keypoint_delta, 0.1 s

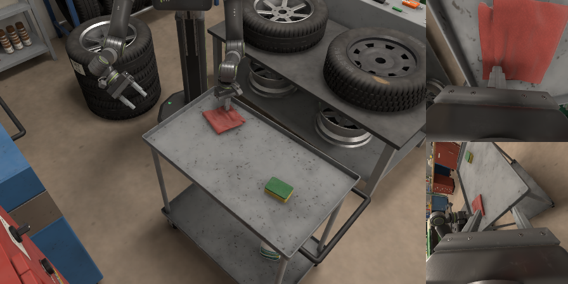R -347 1053 1155, 71 62 -34, -70 68 -22, 70. L 30 1198 1253, -3 100 -5, -88 -5 -47, 0. Camera 2001, -2 76 66, 100 3 0

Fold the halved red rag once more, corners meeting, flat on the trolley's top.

R500500500 L500503500
